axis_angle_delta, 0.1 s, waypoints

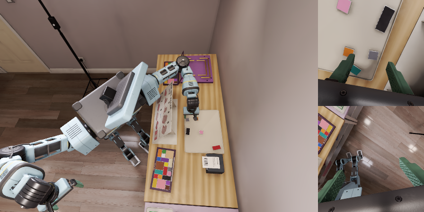R 358 -398 530, 0 0 -100, 0 -100 0, 110. L 352 416 101, 0 0 -100, -69 -72 0, 64. Base. Camera 690 -109 1310, -41 30 -86, 69 72 -7

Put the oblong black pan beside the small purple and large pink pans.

right position: 0.0 0.0 0.0; rotation: 0.82 -0.51 -0.25 0.1
left position: 4.2 -6.0 -4.6; rotation: 0.02 -0.07 -1.00 7.2
base: 0.0 0.0 -0.1
